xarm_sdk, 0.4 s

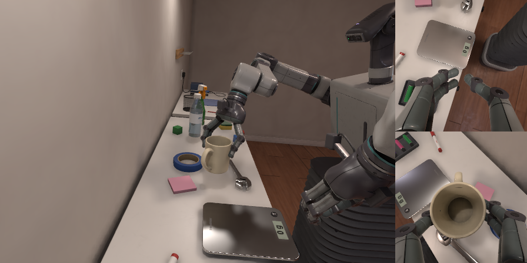R 639 156 146, 28 40 -87, 81 -58 0, 70, tips 0 -48 146, 12 40 147, -12 39 146. L 467 452 172, 10 -39 -91, -97 -26 0, 10, tips 0 14 146, 12 -12 146, -12 -12 146. Camera 700 803 446, 1 -93 -37, -100 -4 8
right.set_servo_cartesian([639.4, 156.3, 146.1, -179.7, -29.6, 54.3])
right.set_gripper_position(473)
right.move_thumb(0.0, -47.8, 145.6)
right.move_index(11.5, 40.0, 146.7)
right.move_middle(-11.5, 38.9, 146.4)
left.set_servo_cartesian([466.6, 451.9, 171.6, 179.9, -23.9, -75.1])
left.set_gripper_position(65)
left.move_thumb(0.0, 14.3, 145.8)
left.move_index(11.5, -12.4, 146.4)
left.move_middle(-11.5, -12.4, 146.4)

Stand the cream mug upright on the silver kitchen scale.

right.set_servo_cartesian([604.5, 253.0, 146.5, -179.8, -29.9, 57.4])
right.set_gripper_position(373)
right.move_thumb(0.0, -20.2, 141.7)
right.move_index(11.5, 18.8, 143.5)
right.move_middle(-11.5, 16.7, 142.5)
left.set_servo_cartesian([465.8, 451.6, 172.9, 179.9, -23.9, -75.1])
left.set_gripper_position(63)
left.move_index(11.5, -12.7, 146.5)
left.move_middle(-11.5, -12.7, 146.5)
